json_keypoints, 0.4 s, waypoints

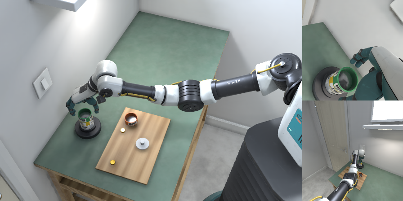R 653 -466 116, 0 0 -100, 97 -26 0, 75, tips 15 2 124, 24 91 125, 7 92 125, -10 41 65, -22 39 58. Base. Camera 661 352 1103, -21 -61 -76, -95 32 1
{"arm": {"points": [652.7, -465.3, 235.9, 607.1, -453.5, 115.8, 698.6, -477.7, 116.0], "thumb": [15.1, 1.8, 124.3], "index": [23.8, 91.2, 125.3], "middle": [6.6, 91.6, 125.2], "ring": [-10.3, 41.1, 65.0], "little": [-21.9, 39.4, 58.1]}, "base": [0.0, 0.0, 0.000]}

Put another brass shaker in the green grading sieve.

{"arm": {"points": [634.0, -404.3, 245.4, 588.5, -392.8, 125.2, 680.0, -416.9, 125.5], "thumb": [15.3, 1.5, 124.2], "middle": [6.7, 91.5, 125.2], "ring": [-10.3, 41.0, 65.9], "little": [-21.3, 39.3, 59.7]}, "base": [0.1, 0.1, 0.001]}
